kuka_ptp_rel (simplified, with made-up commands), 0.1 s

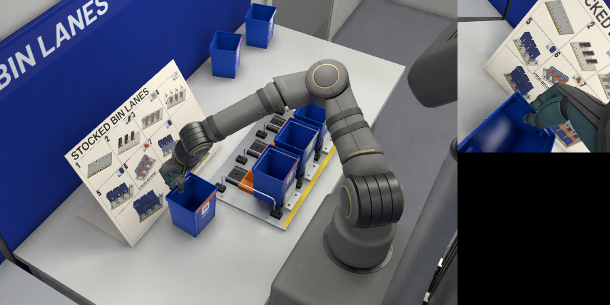R joints 50 68 70 106 -95 52 60, 521 35 103, -22 0 -97, 97 -1 -22, 2, tips 13 32 105, 17 46 106, 4 47 105. Torso joints 594. Base. Camera -39 679 1159, 36 -57 -74, -85 -52 -1

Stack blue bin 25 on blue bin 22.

PTP_REL {A1 0.34, A2 -0.58, A3 0.74, A4 0.11, A5 0.90, A6 0.43, A7 -0.51}
GRIP(0.5)
SET_thumb({thumb_x 0.9, thumb_y -3.2, thumb_z -0.8})
SET_index({index_x 0.1, index_y 1.5, index_z -0.7})
SET_middle({middle_x 0.0, middle_y -1.4, middle_z 0.1})
